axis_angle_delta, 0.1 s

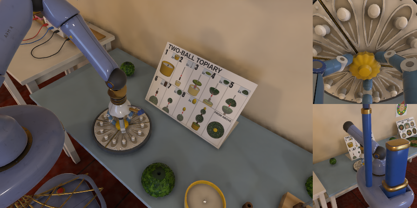R 439 -18 39, 0 1 -100, -100 -4 0, 47, tips 0 -31 146, 29 11 146, -25 21 146. Base. Camera 209 -509 743, 44 52 -74, 79 -62 4

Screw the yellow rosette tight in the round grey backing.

position: 0.0 0.0 0.0; rotation: 0.00 -0.02 -1.00 0.5; gripper: 3.3; thumb: 0.0 0.2 -0.1; index: -0.4 0.0 -0.1; middle: 0.2 -0.4 -0.1
base: 0.0 0.0 0.0
